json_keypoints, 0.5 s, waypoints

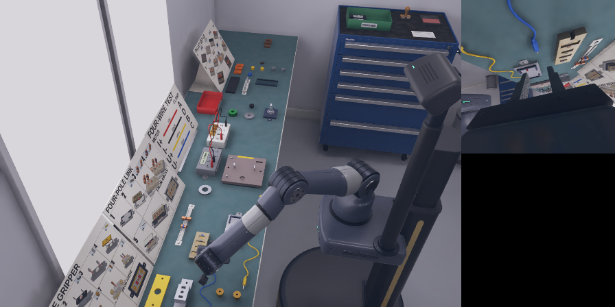R 532 264 74, 5 -71 -71, 100 7 0, 39. Base. Camera 306 1166 1335, 14 -74 -65, -98 -19 0
{"arm": {"points": [525.5, 349.1, 158.9, 502.2, 262.2, 74.2, 561.2, 266.6, 74.1]}, "base": [0.0, 0.0, 0.000]}

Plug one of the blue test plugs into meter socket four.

{"arm": {"points": [533.0, 354.3, 130.2, 514.3, 268.3, 45.5, 560.1, 270.7, 45.4]}, "base": [0.0, 0.1, 0.000]}
